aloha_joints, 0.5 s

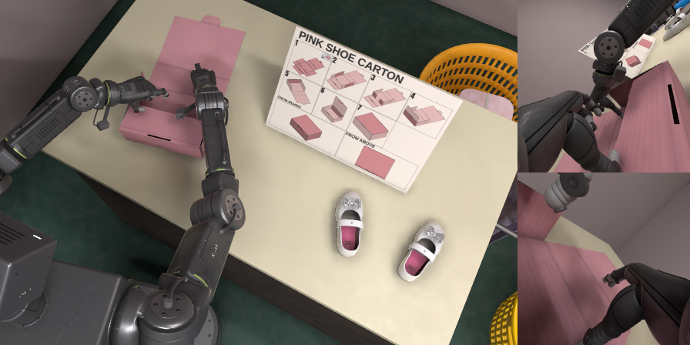R joints 52 5 -41 43 41 -33 -8, 719 -49 25, 25 13 -96, 86 44 28, 81, tips 13 -11 103, 20 88 105, 5 90 105, -8 34 55, -18 33 50. L joints 44 25 -46 79 73 -44 -31, 612 36 88, 21 -32 -93, -52 77 -38, 37, tips 12 -6 95, 13 -74 97, 5 -37 62, -8 -34 56, -18 -33 50. Torso joints 656. Base. Camera 41 -376 1281, 35 8 -93, 23 -97 0
[0.772, 0.436, -0.802, 1.383, 1.277, -0.772, -0.550, 0.46, 0.012, -0.006, 0.095, 0.013, -0.074, 0.097, 0.005, -0.037, 0.062, -0.008, -0.034, 0.056, -0.018, -0.033, 0.050, 0.902, 0.092, -0.716, 0.753, 0.711, -0.578, -0.147, 1.00, 0.013, -0.011, 0.103, 0.020, 0.088, 0.105, 0.005, 0.090, 0.105, -0.008, 0.034, 0.055, -0.018, 0.033, 0.050, 0.656, 0.000, 0.000, 0.000]

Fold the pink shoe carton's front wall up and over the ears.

[0.777, 0.425, -0.810, 1.349, 1.303, -0.784, -0.602, 0.50, 0.012, -0.003, 0.096, 0.013, -0.074, 0.097, 0.005, -0.037, 0.063, -0.008, -0.034, 0.056, -0.018, -0.033, 0.051, 0.863, 0.137, -0.685, 0.952, 0.548, -0.673, 0.047, 0.81, 0.013, 0.001, 0.105, 0.020, 0.076, 0.106, 0.005, 0.078, 0.105, -0.008, 0.034, 0.056, -0.018, 0.033, 0.051, 0.655, 0.000, 0.000, 0.000]
